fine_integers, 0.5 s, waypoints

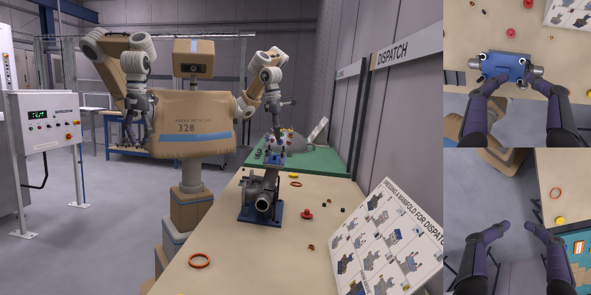R 375 -320 352, 0 0 -100, 86 51 0, 24, tips 0 -20 145, 0 20 146. L 400 206 345, 13 14 -98, 84 -55 3, 28, tips 0 22 147, 0 -22 147. Base. Camera 1221 -461 523, -87 45 -22, 45 89 4
37487,-32042,35238,-15611,-27256,-50,2368,0,-2018,14535,0,2010,14632,39993,20637,34541,-26928,-14638,-2748,2770,0,2215,14658,0,-2215,14695,0,0,0

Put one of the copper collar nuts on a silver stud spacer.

37548,-31912,35251,-15611,-27255,-43,2392,0,-2024,14539,0,2043,14628,42749,32555,32332,-23247,-20628,-2238,2780,0,2220,14655,0,-2226,14690,-1,-7,-4
